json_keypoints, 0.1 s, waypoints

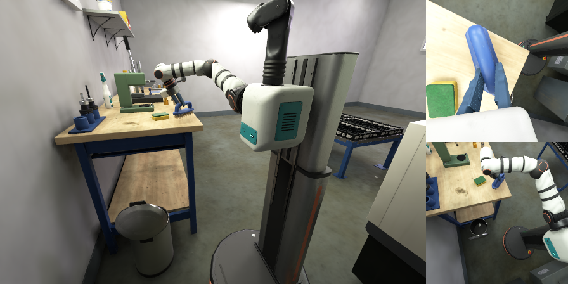R 264 -555 1004, -48 -3 -88, -59 75 29, 26. Camera 395 497 1202, -27 -88 -39, -96 29 0
{"arm": {"points": [322.0, -550.8, 1109.3, 277.9, -572.0, 997.4, 251.0, -537.7, 1010.8]}}

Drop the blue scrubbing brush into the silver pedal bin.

{"arm": {"points": [337.9, -507.1, 1123.6, 287.2, -518.4, 1015.0, 275.3, -503.4, 1020.8]}}
